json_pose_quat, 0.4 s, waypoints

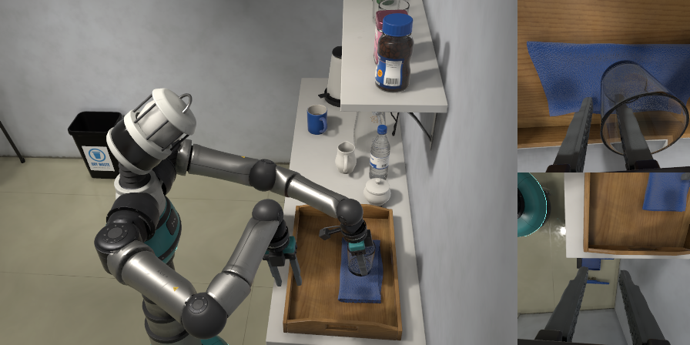R 393 -107 204, 17 0 -99, 98 -2 17, 39. L 585 76 64, 20 7 -98, -9 99 5, 28. Camera 507 -996 1285, -14 76 -63, 99 13 -7
{"right": {"position": [0.393, -0.107, 0.204], "rotation": [0.060, 0.713, 0.696, 0.062], "gripper": 0.039}, "left": {"position": [0.585, 0.076, 0.064], "rotation": [0.103, -0.041, 0.993, 0.030], "gripper": 0.028}}

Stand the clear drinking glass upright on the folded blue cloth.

{"left": {"position": [0.582, 0.075, 0.079]}}
